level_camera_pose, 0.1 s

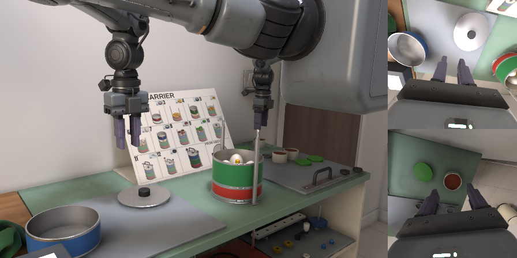R 292 317 1445, -1 100 2, 51 -2 86, 68. L -157 222 803, 0 100 0, 80 0 60, 28. Base. Camera 414, 0 23 97, 100 -1 0
R573579611499600502551498586068 L461556451500600500580500560028 B500500500

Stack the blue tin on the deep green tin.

R573579612500600500552500585068 L457557447500600500581500559028
